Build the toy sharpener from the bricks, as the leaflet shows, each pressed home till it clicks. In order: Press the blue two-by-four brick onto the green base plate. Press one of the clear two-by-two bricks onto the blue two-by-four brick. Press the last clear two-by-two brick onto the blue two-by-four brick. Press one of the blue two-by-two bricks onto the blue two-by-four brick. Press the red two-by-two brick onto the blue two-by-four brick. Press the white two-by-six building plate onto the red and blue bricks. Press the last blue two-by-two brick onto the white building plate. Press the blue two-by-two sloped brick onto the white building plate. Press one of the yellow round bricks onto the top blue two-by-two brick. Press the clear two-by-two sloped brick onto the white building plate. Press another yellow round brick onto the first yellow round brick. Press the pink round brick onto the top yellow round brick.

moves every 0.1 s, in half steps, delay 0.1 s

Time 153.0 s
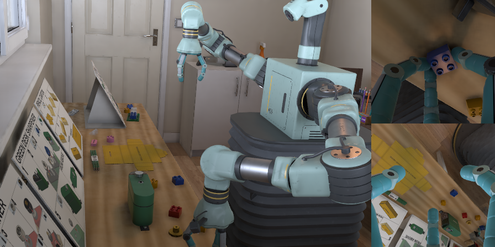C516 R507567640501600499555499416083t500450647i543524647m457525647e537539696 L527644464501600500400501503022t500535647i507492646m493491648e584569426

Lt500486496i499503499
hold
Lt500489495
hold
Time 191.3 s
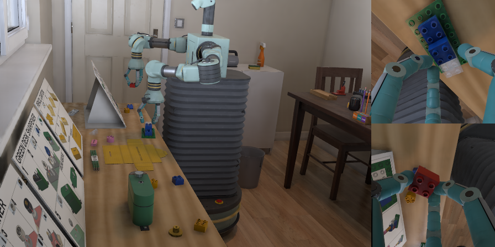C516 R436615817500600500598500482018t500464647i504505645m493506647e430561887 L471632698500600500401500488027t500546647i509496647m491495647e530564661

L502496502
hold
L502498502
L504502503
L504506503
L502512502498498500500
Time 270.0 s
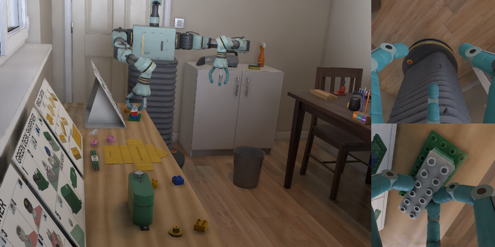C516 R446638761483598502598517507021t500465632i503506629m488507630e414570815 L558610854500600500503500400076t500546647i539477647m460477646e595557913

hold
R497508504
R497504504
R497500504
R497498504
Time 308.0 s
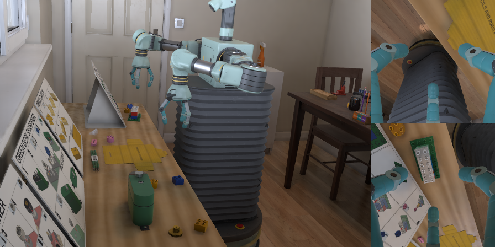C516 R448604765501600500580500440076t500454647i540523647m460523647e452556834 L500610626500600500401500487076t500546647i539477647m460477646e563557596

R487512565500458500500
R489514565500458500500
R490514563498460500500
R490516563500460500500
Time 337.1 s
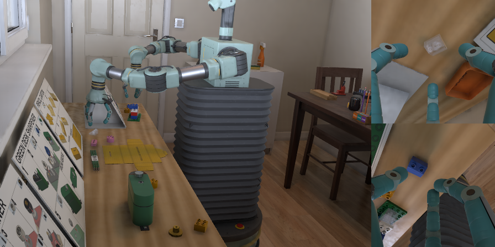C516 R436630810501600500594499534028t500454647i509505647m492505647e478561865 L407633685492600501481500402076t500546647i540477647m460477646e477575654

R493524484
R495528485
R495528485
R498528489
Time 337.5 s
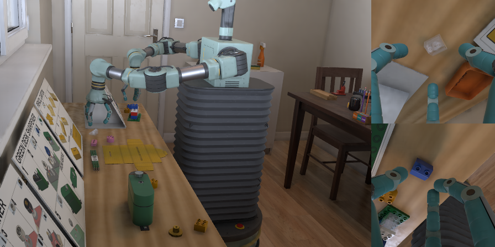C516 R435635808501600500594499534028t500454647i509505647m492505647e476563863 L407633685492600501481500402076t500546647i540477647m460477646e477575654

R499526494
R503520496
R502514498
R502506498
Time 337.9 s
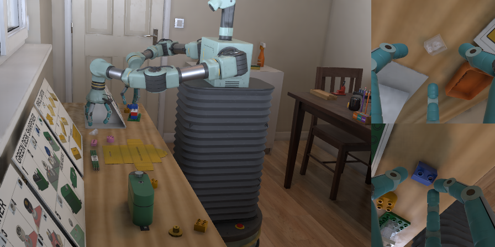C516 R434640806501600500594499534028t500454647i509505647m492505647e475565862 L407633685492600501481500402076t500546647i540477647m460477646e477575654

R502502498
hold
R502498498
hold
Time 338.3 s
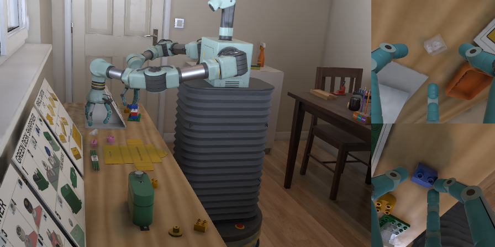C516 R434641806501600500594499534028t500454647i509505647m492505647e474565862 L407633685492600501481500402076t500546647i540477647m460477646e477575654

hold
R502500498
R502506498
R502510498
R500514498
R500514498
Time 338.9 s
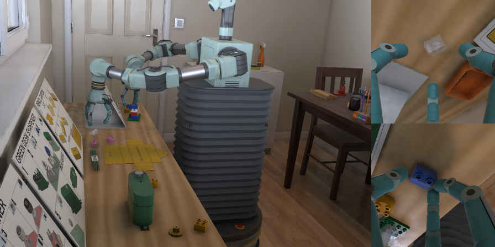C516 R434642806501600500594499534028t500454647i509505647m492505647e474566861 L407633685492600501481500402076t500546647i540477647m460477646e477575654

R500512498
hold
hold
hold
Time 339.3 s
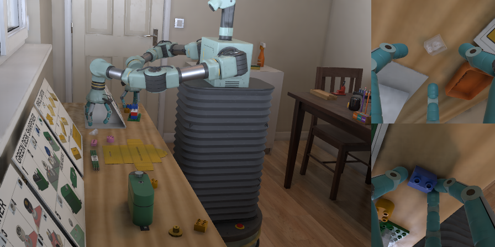C516 R434645806501600500594499534028t500454647i509505647m492505647e474567861 L407633685492600501481500402076t500546647i540477647m460477646e477575654

hold
Rt500512500
hold
hold
Rt500510499m499499499
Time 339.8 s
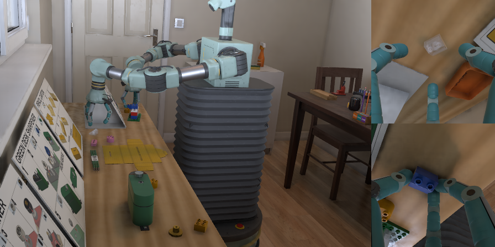C516 R434645806501600500594499534023t500461647i508506647m492506647e474567861 L407633685492600501481500402076t500546647i540477647m460477646e477575654

Rt500514498i500498500m499497499
Rt500516496i500496499m499495498
Rt500517495i501493499m500492498
Rt500517493i501490498m500489497
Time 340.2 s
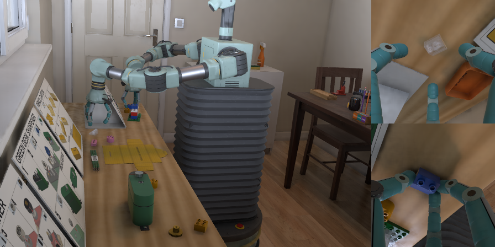C516 R434645806501600500594499534023t500465647i508508647m491508647e474567861 L407633685492600501481500402076t500546647i540477647m460477646e477575654

Ri501487498m501487497
hold
hold
Rt500501500i496496499m500499500
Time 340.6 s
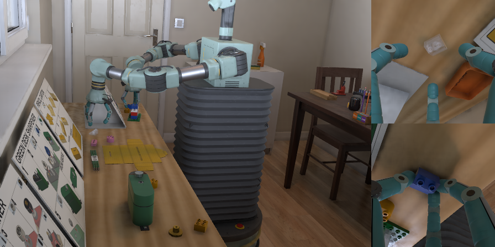C516 R434645806501600500594499534022t500465647i508507647m491507647e474567861 L407633685492600501481500402076t500546647i540477647m460477646e477575654

Rt500504499i495495497m504496497
Rt500510497i490492493m510493493
Rt500517495i486489489m515489489
Rm514490491
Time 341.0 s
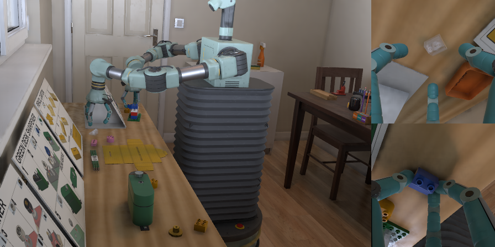C516 R434645806501600500594499534020t500463647i506506646m493505645e474567861 L407633685492600501481500402076t500546647i540477647m460477646e477575654

Rt500517495i488489491m514491491
Rt500516495
R502494498
R502490498
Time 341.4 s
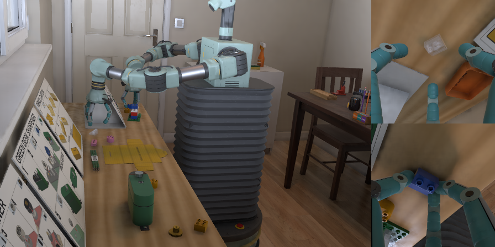C516 R434645806501600500594499534019t500464647i506506646m494505645e474567861 L407633685492600501481500402076t500546647i540477647m460477646e477575654

R502486500
R502484500i488488491
hold
hold
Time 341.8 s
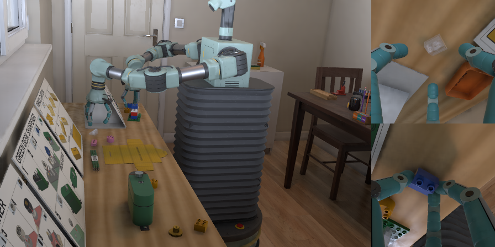C516 R434643806501600500594499534019t500464647i506506646m494505645e474566861 L407633685492600501481500402076t500546647i540477647m460477646e477575654

hold
hold
R502486498i489487491
R503474496
R503458493
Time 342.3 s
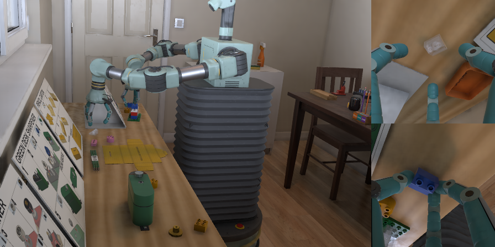C516 R434642806501600500594499534019t500463647i506506646m494505645e474566861 L407633685492600501481500402076t500546647i540477647m460477646e477575654

R504444489
R508430481
R509422475500504500500
R512430458502508500500
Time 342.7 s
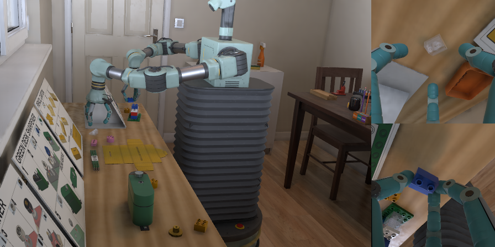C516 R435633804501600500594499534019t500463647i506505646m495505645e474563862 L407633685492600501481500402076t500546647i540477647m460477646e477575654

R515444442502510500500
R517460424500512500500
R518468416500514500500i490487491e449492449
R522474410500516500500
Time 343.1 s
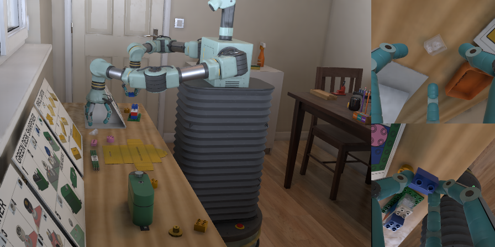C516 R437624795500600500596500528019t500463647i506505646m495505645e470560858 L407633685492600501481500402076t500546647i540477647m460477646e477575654

R524478411500516500500
R524488411500514500500
R523496413502512500500
R524506411502512500500
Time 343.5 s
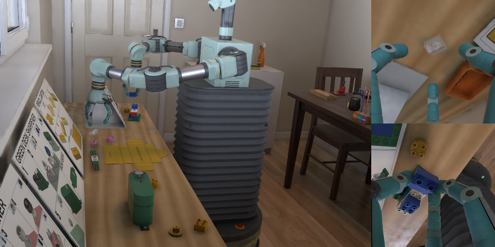C516 R440621780500600500598500520019t500463647i507505646m495505645e461560848 L407633685492600501481500402076t500546647i540477647m460477646e477575655

R524510409502512500500
R524512407502510500500
R524510407502510500500
R521506414502510500500i484490489
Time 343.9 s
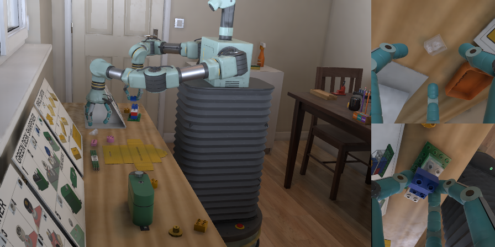C516 R444623765500600502599499513019t500463647i507505646m495505645e453562835 L407633685492600501481499402076t500546647i540477647m460477646e477575655

R519504426
R513504442500506500500
R511502455500504500500
R507500473 L504498501500498500500
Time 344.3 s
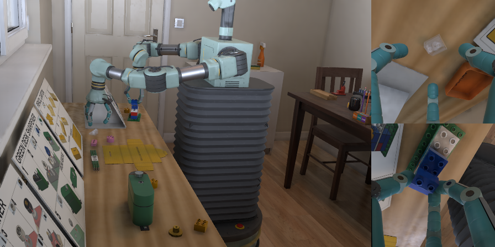C516 R447625753500600503600499509019t500464647i506506646m495505645e447564822 L407633684492600501481500402076t500546647i540477647m460477646e477575655

hold
hold
Ri486488489
hold
hold
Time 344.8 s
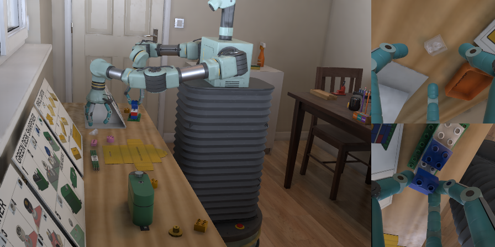C516 R447625750500600503600499508018t500463647i506506646m495505645e446565819 L407633685492600501482500402076t500546647i540477647m460477646e477575655

R500500500500502502500
R500504502
R501508504
R501512504500502502500
R503516505
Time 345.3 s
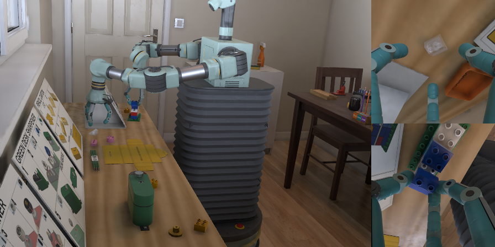C516 R447626751500600503600500507018t500463647i506506646m495505645e447566819 L407633685492600501482500402076t500546647i540477647m460477646e477575655

R503518505500502500500
R502516502
R502512502
R500506500
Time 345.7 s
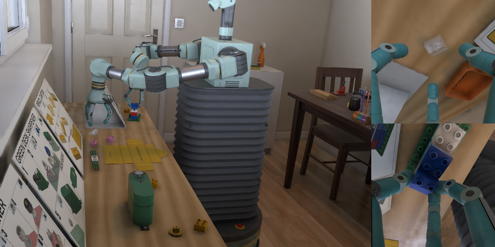C516 R447629751500600503600500506018t500463647i506506646m495505645e447568820 L407633685492600501482500402076t500546647i540477647m460477646e477575655

R502502500
hold
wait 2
R502500500
R504502501
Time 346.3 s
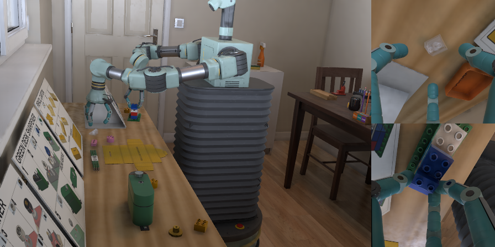C516 R447630752500600502600500506018t500463647i506506646m495505645e447568820 L407633685492600501482500402076t500546647i540477647m460477646e477575655

R504502501500500502500
R504502501
R504502501
R504502501
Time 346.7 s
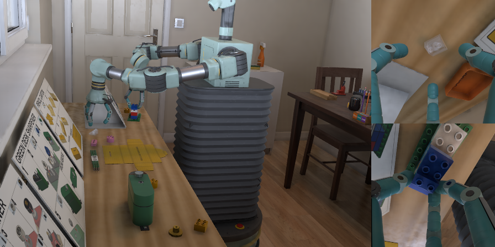C516 R447631752499600502600501506018t500463647i506506646m495505645e447569820 L407633685492600501482500402076t500546647i540477647m460477646e477575655

R502502500i487487490
hold
hold
hold
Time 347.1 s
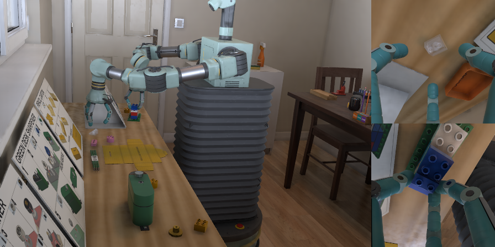C516 R447631752499600502600501506018t500463647i506505646m495505645e447569821 L407633685492600501482500402076t500546647i540477647m460477646e477575655

R502502500t500519495i484486488m515489489
R502504498t500524492i478483482m520486484
R502506498t500525491i477482480m521486482
R502508498
R502512500i478482481
R502514500
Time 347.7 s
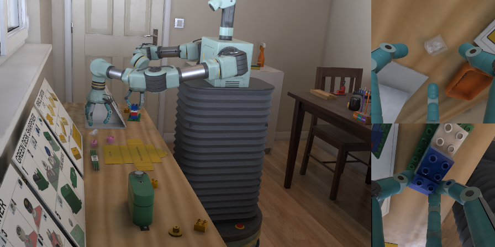C516 R447632752499600502600501506018t500464646i506505646m496505644e448570821 L407633685492600501482500402076t500546647i540477647m460477646e477575655

R502516500
R500514500
hold
hold
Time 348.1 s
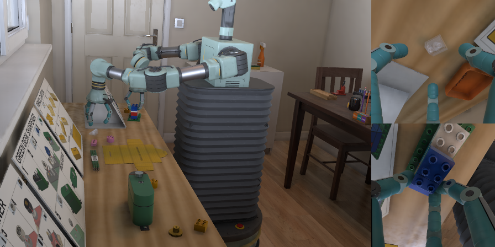C516 R447633752498600502600502506018t500464646i506505646m496505644e448570821 L407633685492600501482500402076t500546647i540477647m460477646e477575655

hold
R502508500i476484481
R502502500
R502500500
R504496501
R504494499
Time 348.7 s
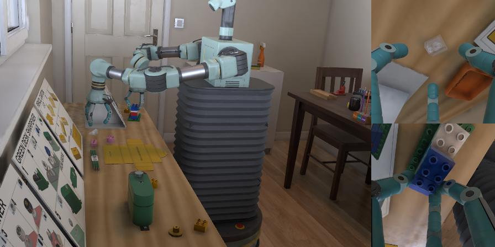C516 R447633752499600502600501506018t500464646i506506646m496506644e448570821 L407633685492600501482500402076t500546647i540477647m460477646e477575655

R504492499
hold
hold
hold
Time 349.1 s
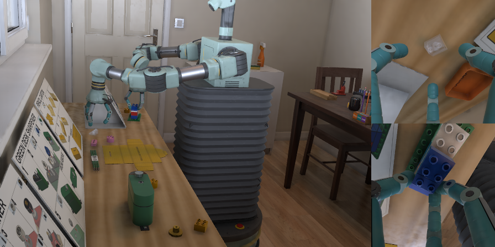C516 R447632752499600502600501506018t500464646i506506646m496506644e447570820 L407633685492600501482500402076t500546647i540477647m460477646e477575655

hold
R502500500i476484480
hold
R504502501
hold
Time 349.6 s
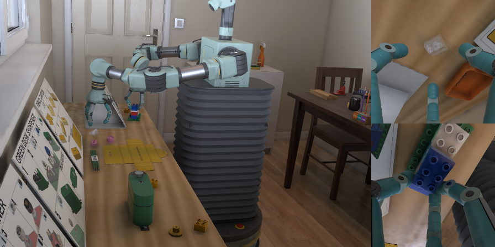C516 R447632752499600502600501506018t500464646i506506646m495506644e448570821 L407633685492600501482500402076t500546647i540477647m460477646e477575655

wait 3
Rt500518494i481487486m516488487
Rt500506498i493495496m506496496
Rt500499500i501500500m499500500
Rt500498500i502501500m498501500
Rt500498500i503501500m498502500
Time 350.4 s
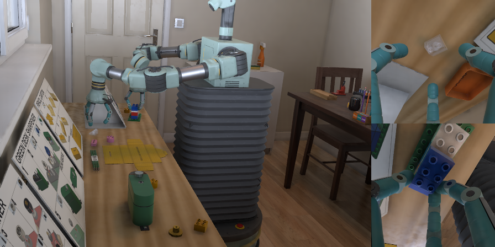C516 R447632752499600502600501506021t500462646i507507646m494506645e448570821 L407633685492600501482500402076t500546647i540477647m460477646e477575655

Rt500497500i503502500m497502500
Rt500488500i520510500m481509501
Rt500481500i532516499m470515501
Rt500486500i527513500m473514501
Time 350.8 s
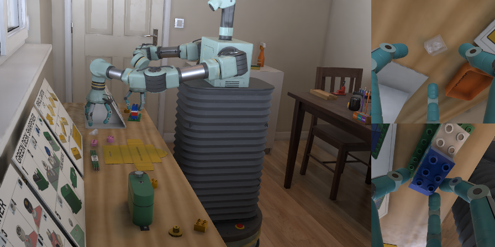C516 R447632752499600502600501506043t500454646i518513646m483511646e448570821 L407633685492600501482500402076t500546647i540477647m460477646e477575655

Rt500495500m483509500
Rt500503500m492504500
Rt500505500
Rt500506500
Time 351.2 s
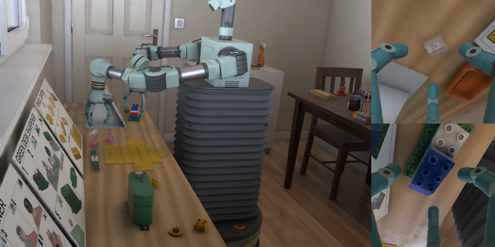C516 R447632752499600502600501506080t500446646i539523646m461523646e448570821 L407633685492600501482500402076t500546647i540477647m460477646e477575655

Rt500506500
Rt500505500
hold
Rt500502500
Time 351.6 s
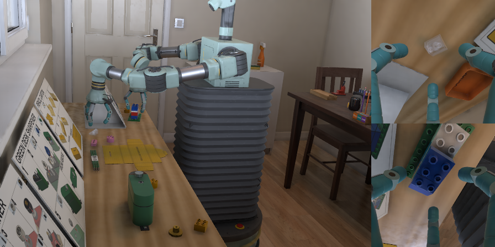C516 R447632752499600502600501506076t500453647i539523646m461523646e448570821 L407633685492600501482500402076t500546647i540477647m460477646e477575655

R502492500
R500484500
R500470500
R502456498
R501448506500496500500
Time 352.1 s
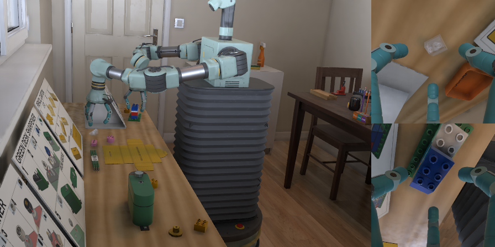C516 R447631752499600502600501506075t500454647i539523646m461523646e447569821 L407633685492600501482500402076t500546647i540477647m460477646e477575655

R495446517500492500500
R487456534500488498500
R479470553498482498500
R473484566498476498500
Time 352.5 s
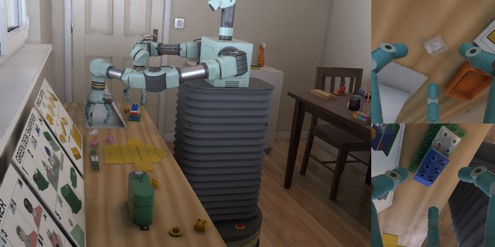C516 R446622754499600502600501510075t500454647i539523646m461523646e448563823 L407633685492600501482500402076t500546647i540477647m460477646e477575655

R470490572498474500500
R469492573498472500500
R467492573498472500500
R469498573500472500500
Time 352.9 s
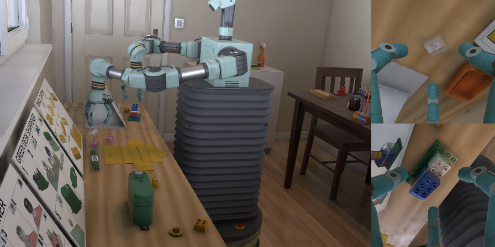C516 R441621766500600501597500524075t500454647i539523646m461523646e452560835 L407633685492600501482500402076t500546647i540477647m460477646e477575655

R472506572500474500500
R478516563500476500500
R484524552500480500500
R491528537500486500500
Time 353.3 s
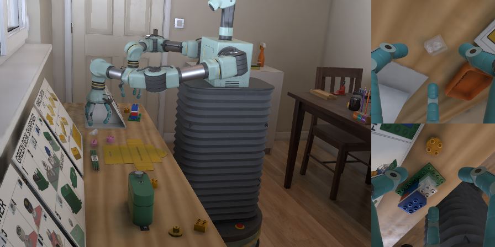C516 R436622778500600500592500539075t500454647i539523646m461523646e458559844 L407633685492600501482500402076t500546647i540477647m460477646e477575655

R497528526500490500500
R499522516500494500500
hold
hold
